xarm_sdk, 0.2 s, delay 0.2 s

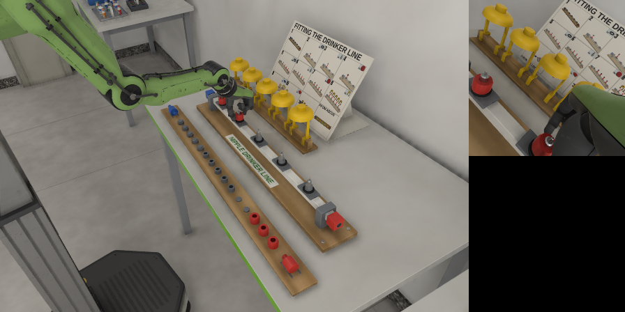R 588 -93 101, -1 5 -100, 100 8 0, 19, tips 15 23 124, 15 72 125, 6 43 74, -10 40 66. Base. Camera -48 -939 786, 45 63 -63, 78 -62 -7
arm.set_servo_cartesian([588.4, -92.8, 100.9, -179.8, -2.8, 94.4])
arm.set_gripper_position(170)
arm.move_thumb(15.0, 23.0, 124.0)
arm.move_index(14.9, 71.5, 125.4)
arm.move_middle(6.3, 42.9, 73.8)
arm.move_ring(-10.0, 40.0, 65.8)
base.move(0.0, 0.0, 0.0)

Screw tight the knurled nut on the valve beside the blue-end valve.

arm.set_servo_cartesian([588.1, -92.1, 100.2, -180.0, 6.0, 107.4])
arm.move_thumb(15.2, 23.1, 124.0)
arm.move_index(14.7, 70.9, 125.3)
arm.move_middle(6.3, 43.1, 74.1)
arm.move_ring(-9.9, 40.0, 65.9)
